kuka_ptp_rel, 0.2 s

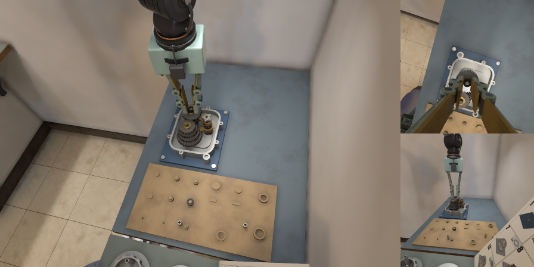R joints 27 38 113 0 30 -37, 662 -315 128, 0 0 -100, 17 -99 0, 19. Torso joints 155. Camera 213 -510 733, 50 20 -84, 23 -97 -10

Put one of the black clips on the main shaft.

PTP_REL {A1 0.00, A2 0.08, A3 0.05, A4 0.00, A5 -0.13, A6 0.00}
GRIP(14.1)
